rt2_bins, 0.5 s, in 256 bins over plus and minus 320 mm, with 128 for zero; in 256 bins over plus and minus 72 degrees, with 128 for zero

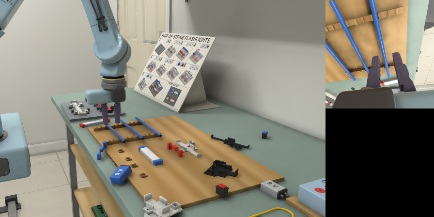R 418 -30 57, 0 0 -100, -100 -1 0, 22. Base. Camera 154 -877 333, 42 87 -27, 90 -44 0

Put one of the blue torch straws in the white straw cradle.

0 128 127 122 128 128 128 197 128 128 128
